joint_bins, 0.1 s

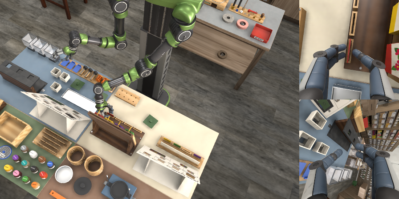R joints 40 -6 126 0 -100 0, 443 -527 1057, 66 -55 -50, 38 -32 86, 32, tips 0 -25 145, 12 23 146, -12 24 147. L joints -40 30 48 137 71 44, 542 -29 848, -12 46 -88, 99 6 -10, 15, tips 0 17 145, 12 -16 147, -12 -16 147. Torso joints 726. Base. Camera 1207 522 2602, -46 -18 -87, -48 87 8

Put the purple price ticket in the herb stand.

128 128 128 128 128 128 64 128 128 128 128 128 128 128 128 128 128 126 136 129 132 124 32 128 128 128 128 128 128 128 128 128 128 128 128 128
